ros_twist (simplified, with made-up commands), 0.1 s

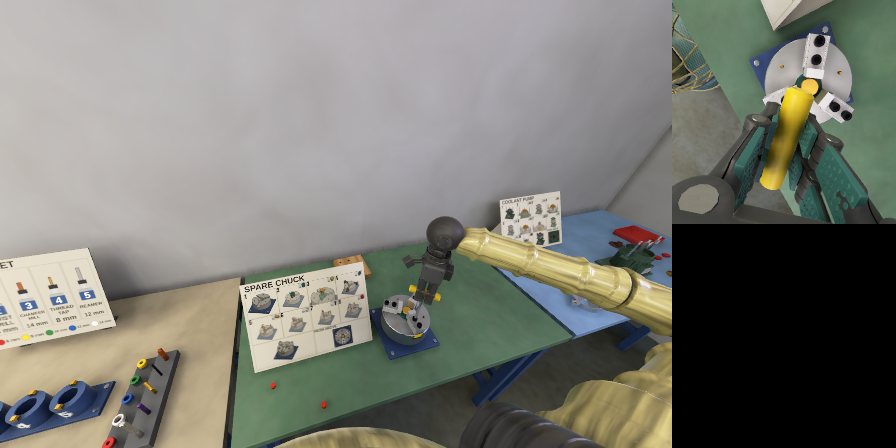R 436 -464 265, -1 1 -100, 65 -76 -1, 20. Base. Camera 132 -36 834, 76 -33 -57, -40 -92 0

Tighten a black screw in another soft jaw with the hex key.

twist: {linear: {x: 0.001, y: -0.005, z: -0.001}, angular: {x: -0.02, y: -0.08, z: 1.95}}
gripper: {position: 0.000}
cmd_vel: {linear: {x: 0.000, y: 0.000}, angular: {z: 0.00}}
